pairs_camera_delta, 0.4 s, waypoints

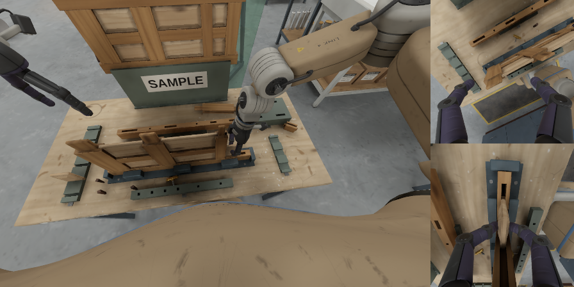R 64 14 552, -15 51 84, 13 86 -50, 13, tips 0 -13 145, 0 17 145. L -343 -86 328, 10 45 89, 95 23 -22, 103, tips 0 60 146, 0 -60 147. Base. Camera 608, 0 -48 -88

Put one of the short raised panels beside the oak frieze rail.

R: position x=+0 y=+4 z=+8 rotation rx=+0.0 ry=-0.1 rz=+0.0 grip=-13 thumb thumb_x=+0 thumb_y=+24 thumb_z=-12 index index_x=+0 index_y=-36 index_z=-21 | L: position x=+0 y=+0 z=+0 rotation rx=-0.1 ry=+0.0 rz=+0.0 grip=+1 index index_x=+0 index_y=+0 index_z=+0 | base forward=+0 left=+0 turn_left=+0.0
